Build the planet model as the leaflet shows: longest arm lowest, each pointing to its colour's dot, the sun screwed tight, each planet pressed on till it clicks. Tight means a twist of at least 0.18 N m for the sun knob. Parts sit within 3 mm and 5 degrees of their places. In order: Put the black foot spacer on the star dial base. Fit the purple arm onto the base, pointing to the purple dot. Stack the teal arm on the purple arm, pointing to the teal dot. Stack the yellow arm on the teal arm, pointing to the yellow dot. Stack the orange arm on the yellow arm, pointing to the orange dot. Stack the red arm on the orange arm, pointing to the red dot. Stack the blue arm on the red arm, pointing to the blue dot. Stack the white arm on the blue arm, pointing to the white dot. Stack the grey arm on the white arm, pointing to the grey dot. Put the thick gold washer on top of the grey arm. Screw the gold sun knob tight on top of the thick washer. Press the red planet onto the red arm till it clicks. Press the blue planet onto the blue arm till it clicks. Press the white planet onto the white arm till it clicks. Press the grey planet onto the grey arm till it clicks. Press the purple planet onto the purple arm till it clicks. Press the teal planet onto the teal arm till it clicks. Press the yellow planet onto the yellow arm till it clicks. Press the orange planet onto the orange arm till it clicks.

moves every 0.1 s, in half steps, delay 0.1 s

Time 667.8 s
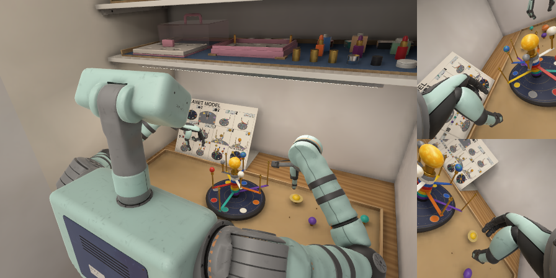C528 R566639424500600502528499596039t513513604i520565606m505566605e577635341 L479634486508599485411500454031t513491605i513431605m505464563e398627452

R551560472500504500500
R544566476
R532566480
R520562487
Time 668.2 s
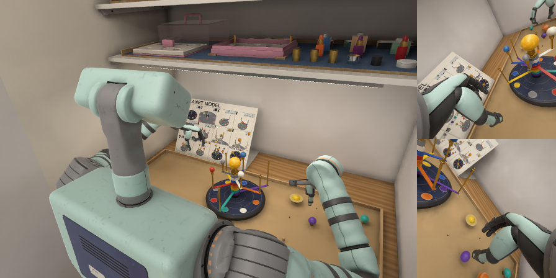C528 R578653418499600501529499596039t513513604i520565606m505566605e575642330 L479634486508599485411500454031t513491605i513431605m505464563e398627452

R509548492
R503530496
R501514497
hold
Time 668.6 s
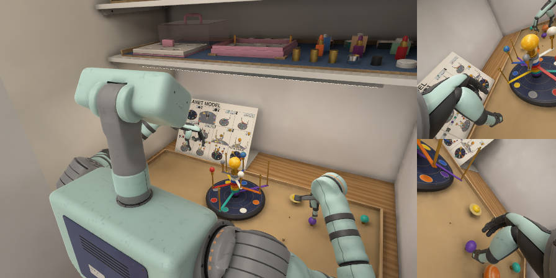C528 R581664417500600501529499596039t513513604i520565606m505566605e572647325 L479634486508599485411500454031t513491605i513431605m505464563e398627452

hold
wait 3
R497496499
hold
R497498499
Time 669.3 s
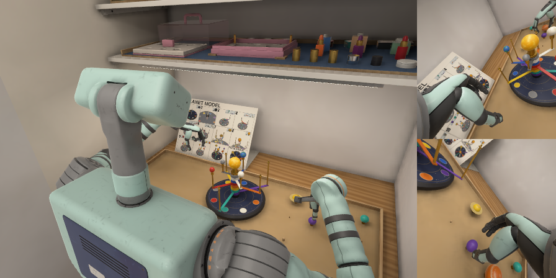C528 R581665417500600501530499596039t513513604i520565606m505566605e571647325 L479634486508599485411500454031t513491605i513431605m505464563e398627452

hold
hold
R501502497
R501508497
R502518499
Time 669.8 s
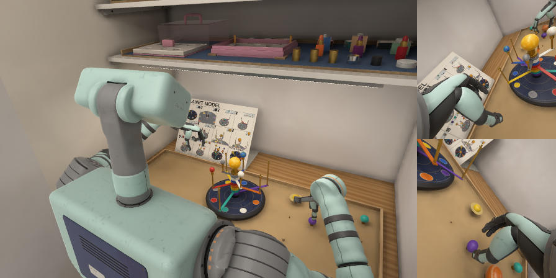C528 R581666417500600501529499596039t513513604i520565606m505566605e571648325 L479634486508599485411500454031t513491605i513431605m505464563e398627452

R502528499e485516502
R502528499
R499524498
R499516498
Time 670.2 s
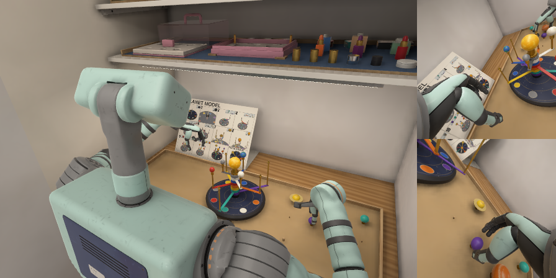C528 R582671417500600501530499596039t513513604i520565606m505566605e569650324 L479634486508599485411500454031t513491605i513431605m505464563e398627452

R499508498
hold
hold
hold
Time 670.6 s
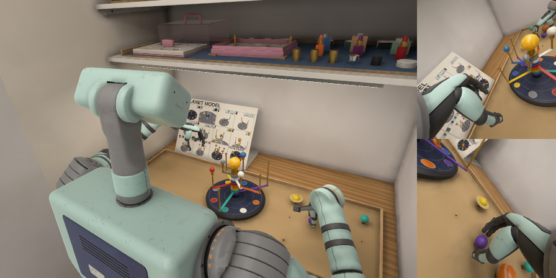C528 R582674417500600501530499596039t513513604i520565606m505566605e568652324 L479634486508599485411500454031t513491605i513431605m505464563e398627452

Rt500506500i500494500m500495500
R498498497
Ri500494500m500495500
Rt500504500i500494500m500495500
Rt500504500i500494500m500495500
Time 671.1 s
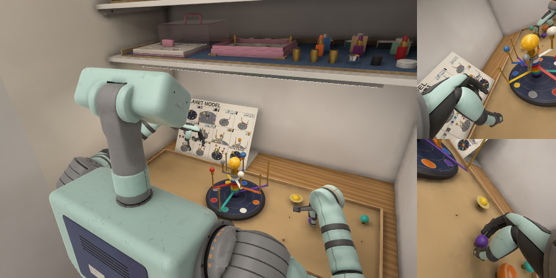C528 R581674417500600501530499596028t513519604i520559606m505561605e568652324 L479634486508599485411500454031t513491605i513431605m505464563e398627452

Ri500494500m500495500
Rt500504500i500493500m500495500
Rt500499500i500499499m500495500
Rm500494500
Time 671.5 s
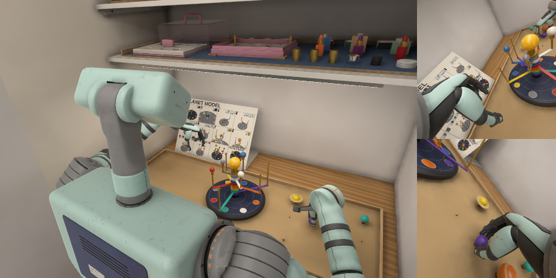C528 R581674417500600501530499596021t513521605i520554606m505555606e568652324 L479634486508599485411500454031t513491605i513431605m505464563e398627452

Rt501506499i499495499m500498499
Rt501514497i499492498m500497498
hold
R498496497t501514497i499492498m500496498
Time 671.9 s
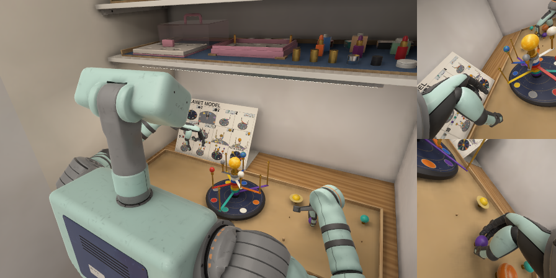C528 R581674417500600501530499596019t513521605i520553606m505554605e568652324 L479634486508599485411500454031t513491605i513431605m505464563e398627452

Rt501515496m500495498
R499494498t502515496i499492498
R499484498i498491497
R500470500
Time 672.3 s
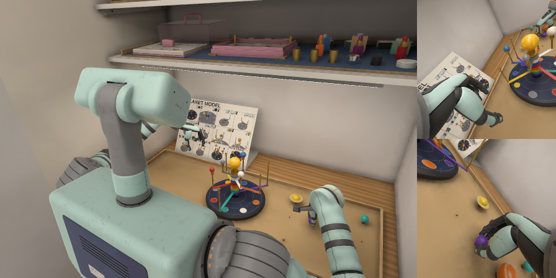C528 R581674417500600501530499596018t512522604i521553606m505554605e568652323 L479634486508599485411500454031t513491605i513431605m505464563e398627452

R496446505
R491424512
R485422527498498501500t502515496
R480430541497496502500
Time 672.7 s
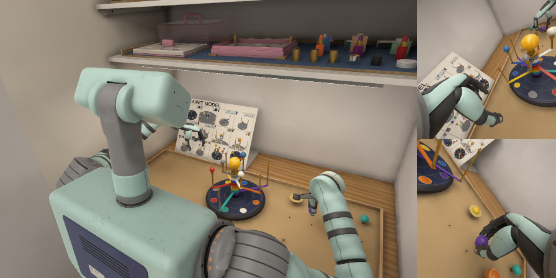C528 R580661419500600501529499596018t512522604i520553606m505554605e571647327 L479634486508599485411500454031t513491605i513431605m505464563e398627452

R474438551t502516496i499490497m500494498
R467444555498496501500e498472574
R463448557t502516495
R464450559498496501500t502517495
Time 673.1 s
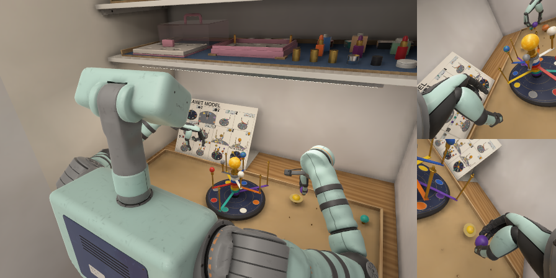C528 R574649431499600499527502596018t512522605i521552606m505553605e574640342 L479634486508599485411500454031t513491605i513431605m505464563e398627452

R462452560
R460454559500496500500i497489496m500493497
R456456557498496501500t503519494
R454460558498496501500
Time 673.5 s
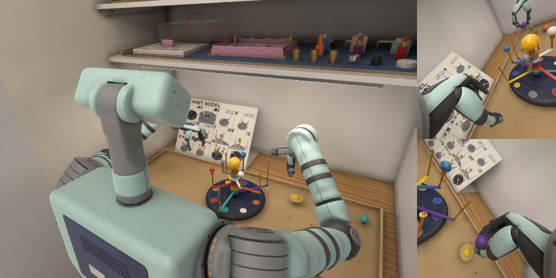C528 R566639445498600497524504597018t512522604i520552606m505553605e571631357 L479634486508599485411500454031t513491605i513431605m505464563e398627452

R453462559
R452468557500498500500
R459480550
R467494539502498499500
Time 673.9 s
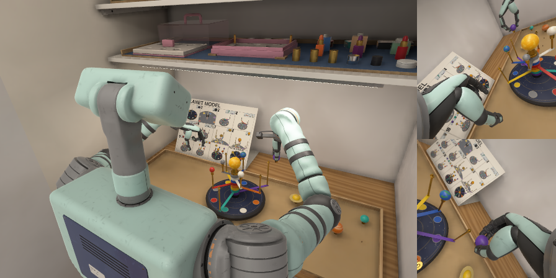C528 R555632458498600495522505597018t513522604i520552606m505553605e564622372 L479634486508599485411500454031t513491605i513431605m505464563e398627452

R479504523
R490510510
hold
hold
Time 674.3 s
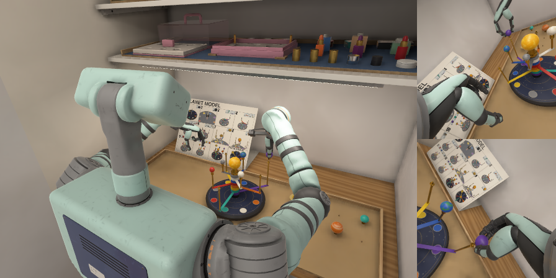C528 R551634463498600495521505598018t513522604i520552606m505553605e560620377 L479634486508599485411500454031t513491605i513431605m505464563e398627452

hold
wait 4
R502498495
hold
hold
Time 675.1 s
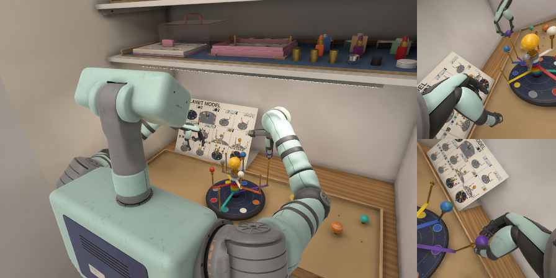C528 R551634463498600496521505598018t513522604i520552606m505553605e560621377 L479634486508599485411500454031t513491605i513431605m505464563e398627452

hold
R499498498498500501500
R499498498497500502500
R498498497495500503500
R498498497493500504500
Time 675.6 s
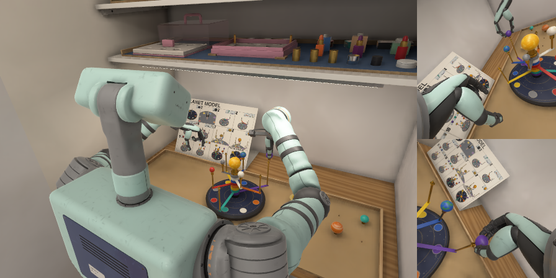C528 R551634463497600494521506598018t513522604i520552606m505553605e559620377 L479634486508599485411500454031t513491605i513431605m505464563e398627452

R499498498495500503500
R499498498497500502500
R500498496
hold
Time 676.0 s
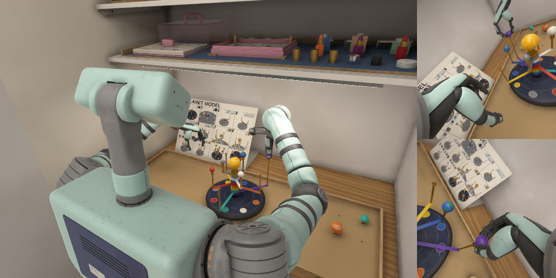C528 R550634463495599490521511597018t513522604i520552606m505553605e558619378 L479634486508599485411500454031t513491605i513431605m505464563e398627452

hold
hold
hold
R501498497497500499500
hold
